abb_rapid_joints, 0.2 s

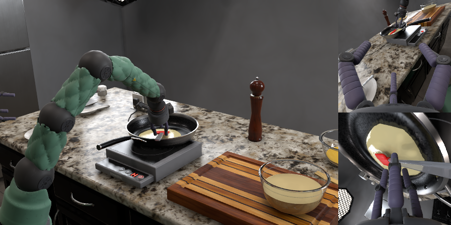R joints 43 10 8 93 10 29 42, 500 -586 129, 52 -8 -85, -84 12 -53, 40. L joints 6 22 22 87 67 80 59, 535 17 251, -3 -100 -7, -99 2 14, 102. Torso joints 208. Camera -1085 -531 784, 94 -5 -34, -7 -100 -3
T_ROB_R: MoveAbsJ [42.8,10.1,8.2,93.4,10.4,29.3,42.4], vmax, fine, tool0;
T_ROB_R: g_MoveTo 40.2;
T_ROB_L: MoveAbsJ [5.9,21.5,21.7,87.3,66.6,80.2,58.6], vmax, fine, tool0;
T_ROB_L: g_MoveTo 102.0;
Set_torso [208.3];

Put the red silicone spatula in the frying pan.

T_ROB_R: MoveAbsJ [42.4,6.6,6.9,94.6,8.8,32.9,44.4], vmax, fine, tool0;
T_ROB_R: g_MoveTo 44.1;
